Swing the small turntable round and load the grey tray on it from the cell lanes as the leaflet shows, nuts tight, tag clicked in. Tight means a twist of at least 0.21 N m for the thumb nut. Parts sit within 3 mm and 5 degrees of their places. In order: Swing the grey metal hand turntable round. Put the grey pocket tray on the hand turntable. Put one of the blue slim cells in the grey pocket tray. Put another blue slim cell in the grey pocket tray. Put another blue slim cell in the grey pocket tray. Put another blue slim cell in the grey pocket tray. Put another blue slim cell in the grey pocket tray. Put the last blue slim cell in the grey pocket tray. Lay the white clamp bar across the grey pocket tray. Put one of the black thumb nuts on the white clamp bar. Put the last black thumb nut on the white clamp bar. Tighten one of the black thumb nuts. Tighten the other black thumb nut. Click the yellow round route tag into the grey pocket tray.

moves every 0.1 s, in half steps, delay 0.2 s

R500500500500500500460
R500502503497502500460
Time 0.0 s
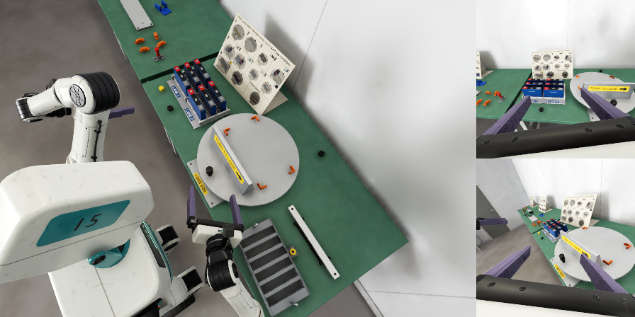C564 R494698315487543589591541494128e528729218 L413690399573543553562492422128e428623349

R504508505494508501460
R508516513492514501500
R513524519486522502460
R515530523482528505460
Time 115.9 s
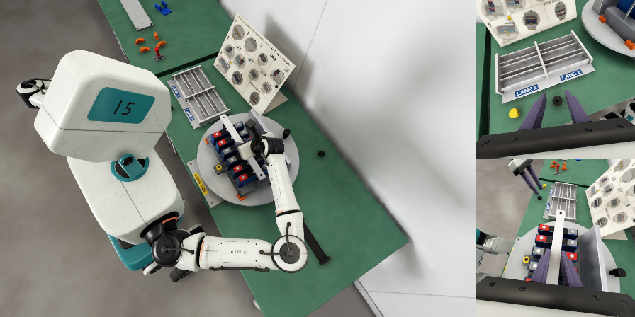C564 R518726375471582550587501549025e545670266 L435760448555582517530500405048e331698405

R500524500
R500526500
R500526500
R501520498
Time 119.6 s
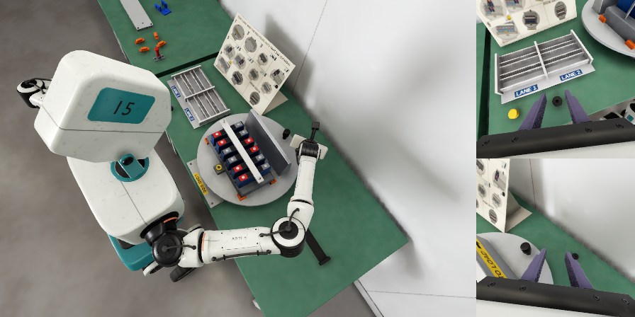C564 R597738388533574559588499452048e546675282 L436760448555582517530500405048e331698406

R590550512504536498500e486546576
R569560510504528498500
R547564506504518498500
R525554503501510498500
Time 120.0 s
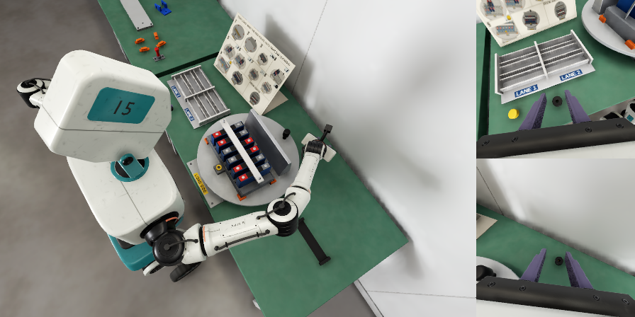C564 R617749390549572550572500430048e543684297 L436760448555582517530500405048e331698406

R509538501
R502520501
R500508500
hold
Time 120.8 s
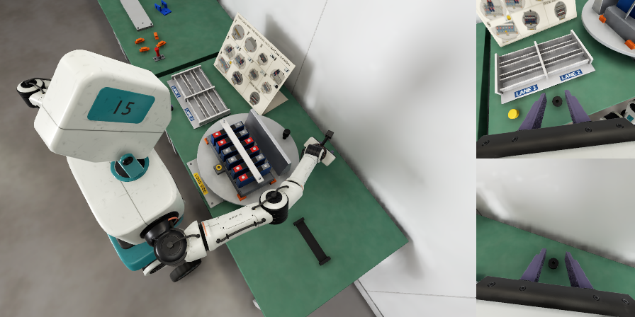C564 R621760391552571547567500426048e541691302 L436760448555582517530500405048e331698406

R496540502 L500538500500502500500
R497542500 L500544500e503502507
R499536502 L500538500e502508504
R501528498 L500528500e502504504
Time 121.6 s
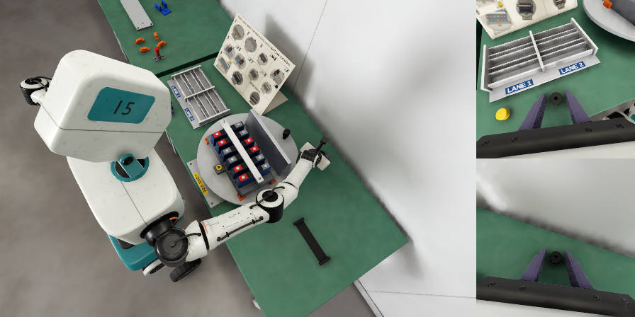C564 R620771391553570548567500426048e539698305 L436771448555582517529500404048e332698408

R501500498500500500460 L500500500500500500460
R500500500500500500460 L500500500500500500460
L500500500500500500460
L500500500500500500490
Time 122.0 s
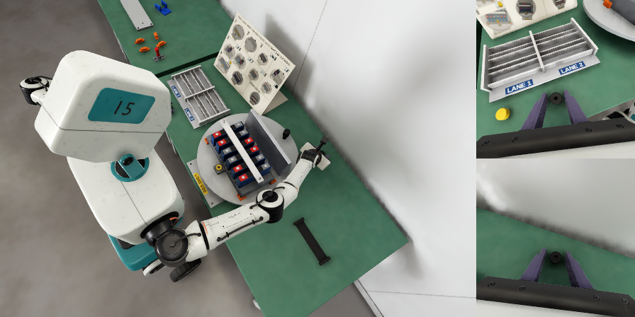C564 R621771391553570548567500426048e539698305 L436771448555582517529500404029e332698408

R500500500500500500468 L500500500500500500490
L500500500500500500490
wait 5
R500486500 L511474495
R500470500 L527448490
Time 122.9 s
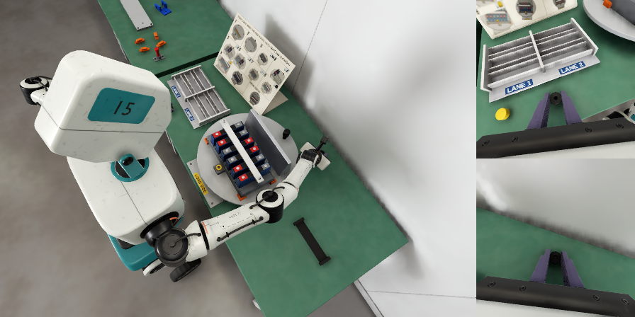C564 R621771391553570548567500426027e539698305 L436771448555582517529500404029e332698408

R498444499 L549444479
R493426495 L571452469e537500555
R484418488499494502500 L581454464500502500500
R469422481499490502500 L581452464
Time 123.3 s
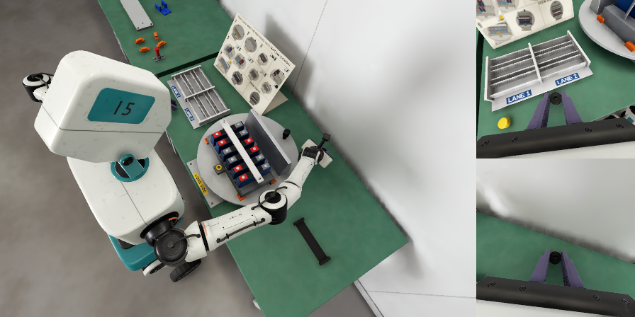C564 R620760391553570548567500426027e542690301 L446761444555582517529500404029e337697415

R455430470502486501500 L581452464
R443440462502484501500 L581452462500502497500
R434448455499480502500 L579452458
R424454451499478502500e500454410 L572452453
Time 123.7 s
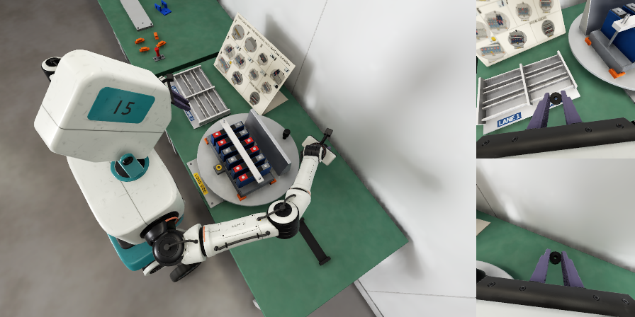C564 R611744385549570553574500432027e545676285 L464750436555582516528500404029e352691431

R421456449499478502500e494462408 L567452447500502500500
R421456449499476502500e490474410 L562450443
R420456451499476502500e486484409 L558450438500502500500
R418460450499476502500e482490414 L555450433
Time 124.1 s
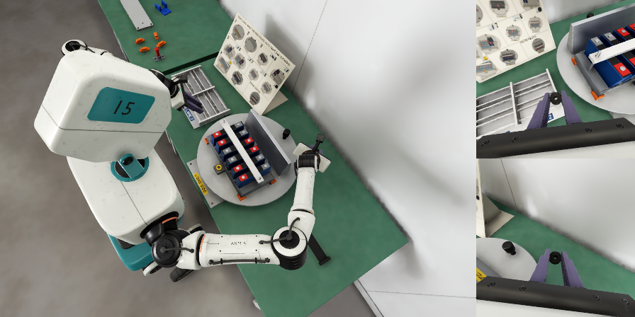C564 R595734374540570559584499445027e544667265 L479740425555582515527500404029e372681442

R419464448499476502500e478494413 L552450434500502500500
R418468447499476502500e476504417 L551452435e590440500
R416474446500474503500e473514417 L545458443
R414480444500474503500 L534466455498502499500
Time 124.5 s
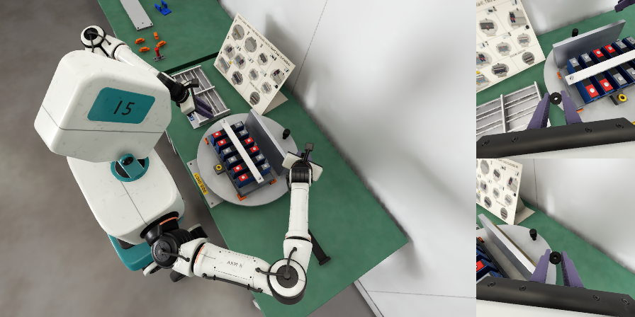C564 R577726362529570565592499460027e540666246 L490729410555582515526500403029e393668445

R413482443500474500500 L522478469
R413484443500474500500 L514486483
R413486443499474502500 L507494493
R413486443499474502500
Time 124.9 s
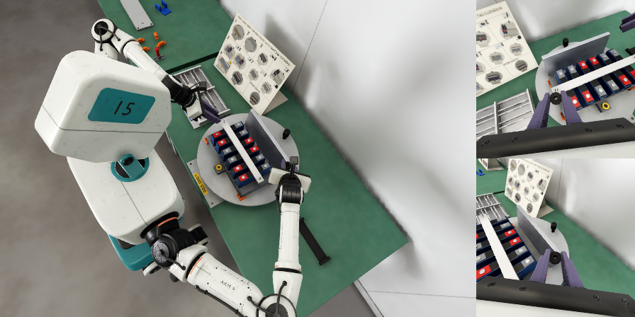C564 R559721350517570570597499478027e532673229 L496723403555582514525499403029e402663443

R414490444499474502500
R422496447499476502500
R447512465499484502500 L500500500502500501500
R471526482500490500500
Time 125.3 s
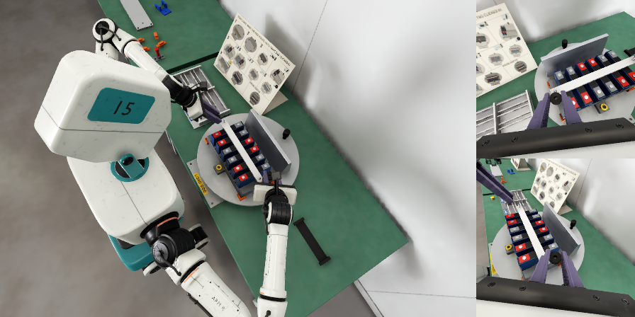C564 R541719338504570571600499495027e524682216 L496723403556582514525499403029e402663443

R490522493
hold
R500500500499500502500
R500500500
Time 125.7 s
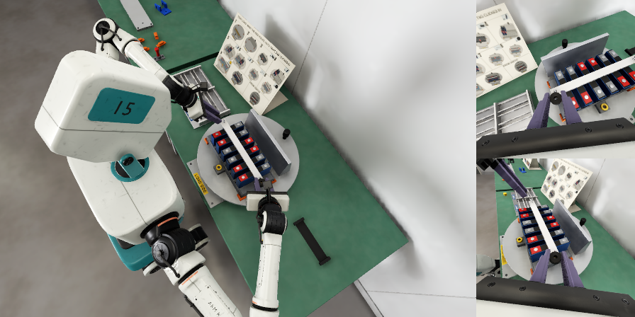C564 R537723335501570571600499500027e521685214 L496723403555582514525500403029e403662443

hold
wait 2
R500500510 L508500503
R501502520 L520500507
R501502533 L532504510
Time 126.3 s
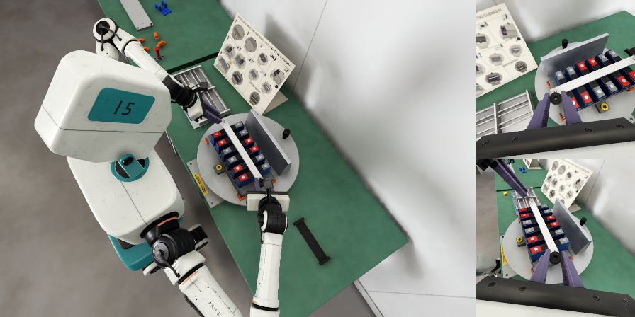C564 R537723335500570571600500500027e522684215 L496723403555582514525500403029e403662443

R502504538e527470531 L535506510
R502510528e518476523 L524510507500498497500
R501514513501502498500e506488509 L512514504
R500516503e502502501 L503516500
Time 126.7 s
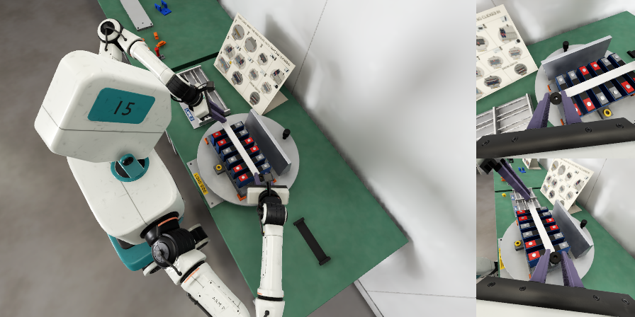C564 R537724343500571571600500500027e527679220 L503724405555582514525500403029e408663443

R499516502e502504501 L500518500
R500518500 L500518500
R500518500 L500516500
R500510500 L500508500
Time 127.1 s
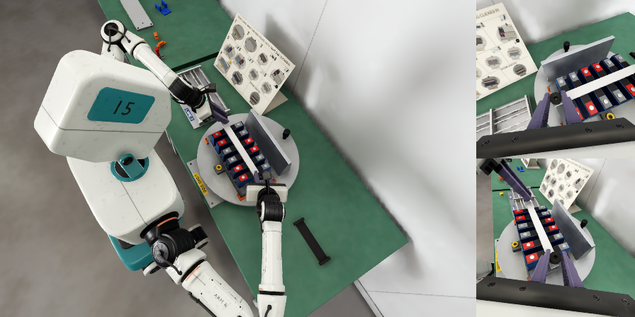C564 R538727343501570571600500499027e527679221 L504728405556582515526500403029e409664443

hold
hold
hold
R500502500500500500515 L500500500500500500514
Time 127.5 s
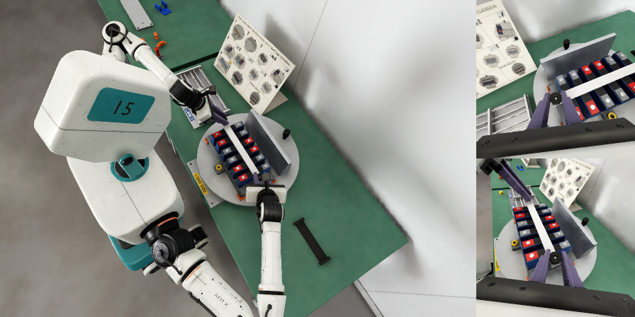C564 R537729343501570571600500499027e527679221 L504729405556582515526500403029e409665443

hold
hold
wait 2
L500500500
hold
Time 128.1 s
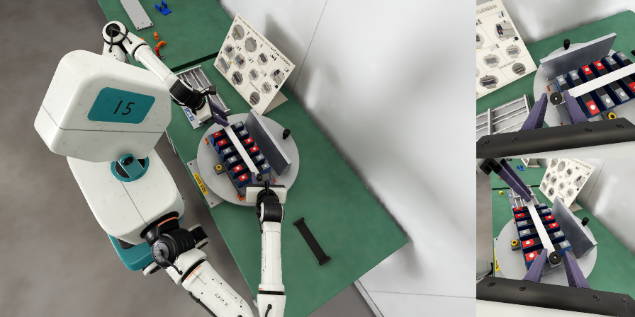C564 R537729343501570571600500499042e527679221 L504729405556582515526500403043e409665443

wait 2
R500500500496500499500 L500502500499500504500
R500500500490500500500 L500502500497500510500
R501502498480500501500 L499502502496500517500
R501502498473500500500 L499502502493500524500
R501504498468500500500 L497504500492500529500
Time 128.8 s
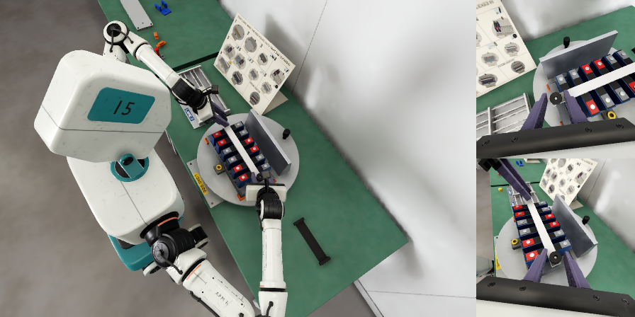C564 R537730343501576565600500499042e530676224 L503730405550586513526500403043e411664443

R500504497466500500500 L496504499492500531500e542480483
R500502497464500502500 L497504498491500533500
R500502497464500502500 L498504499492500531500
R500506497466500500500e513448575 L496506499492500531500
